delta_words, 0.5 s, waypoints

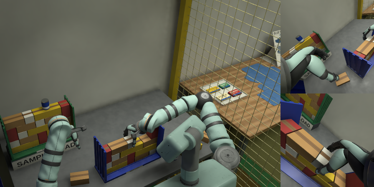R 3 1027 1046, -13 99 -8, -54 0 84, 62, tips 13 2 105, 18 76 106, 4 76 106. L -227 912 911, 32 95 5, 35 -7 -93, 63, tips 13 -1 105, 18 -77 106, 3 -77 105. Base. Camera 1188, 3 58 82, 100 -5 0

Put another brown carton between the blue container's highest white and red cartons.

R right 30 up 68 away 12 cw 2 open 1t500500500i500501500m500500500 L right 0 tipaway 0 open 1t500500500i500501500m500501500 B500500500
